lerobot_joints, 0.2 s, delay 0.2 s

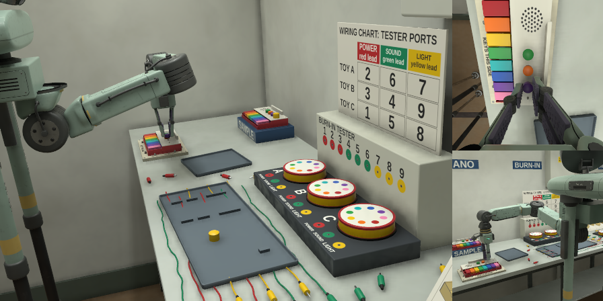R joints 3 105 -90 101 -75 88 7, 561 376 76, 0 -1 -100, 100 1 0, 18. Torso joints 617. Base. Camera 421 -1267 522, 20 93 -31, 97 -24 -9
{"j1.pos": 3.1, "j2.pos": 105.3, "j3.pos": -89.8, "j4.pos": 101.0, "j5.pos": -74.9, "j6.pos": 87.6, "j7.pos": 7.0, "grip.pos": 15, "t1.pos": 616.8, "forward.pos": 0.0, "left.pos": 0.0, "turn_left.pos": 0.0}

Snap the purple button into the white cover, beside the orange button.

{"j1.pos": 3.2, "j2.pos": 105.0, "j3.pos": -90.1, "j4.pos": 101.1, "j5.pos": -75.3, "j6.pos": 87.3, "j7.pos": 7.0, "grip.pos": 8, "t1.pos": 616.8, "forward.pos": 0.0, "left.pos": 0.0, "turn_left.pos": 0.0}
